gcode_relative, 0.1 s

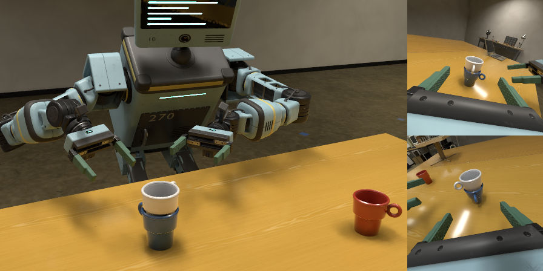R 631 -355 141, 80 37 -47, 42 -91 0, 110. L 666 -152 161, 66 -75 -7, -75 -66 2, 110. Camera 1703 -601 621, -86 39 -34, 41 91 2

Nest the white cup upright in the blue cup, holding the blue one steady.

M2
